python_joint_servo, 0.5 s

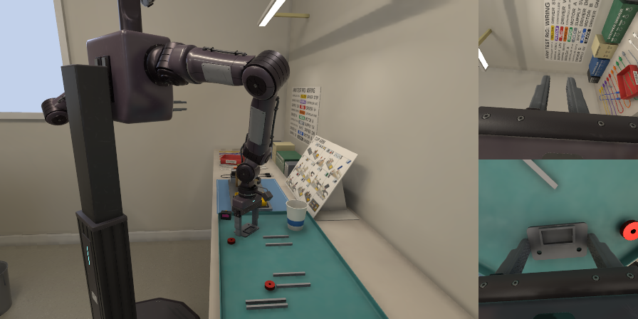R joints 62 83 -121 112 -34 -23 16, 231 -378 877, -1 -1 -100, -100 -5 1, 83. L joints -49 34 28 141 -11 2 133, 446 262 1258, 94 -35 1, 1 0 -100, 24. Torso joints 916. Base. Camera -413 -919 1349, 72 65 -26, 67 -74 2
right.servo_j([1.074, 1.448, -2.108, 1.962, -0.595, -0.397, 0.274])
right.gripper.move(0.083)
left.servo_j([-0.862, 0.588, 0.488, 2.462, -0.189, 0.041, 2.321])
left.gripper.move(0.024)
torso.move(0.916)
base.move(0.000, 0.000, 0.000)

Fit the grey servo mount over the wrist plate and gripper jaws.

right.servo_j([1.163, 1.636, -1.987, 2.153, -0.833, -0.397, 0.313])
right.gripper.move(0.077)
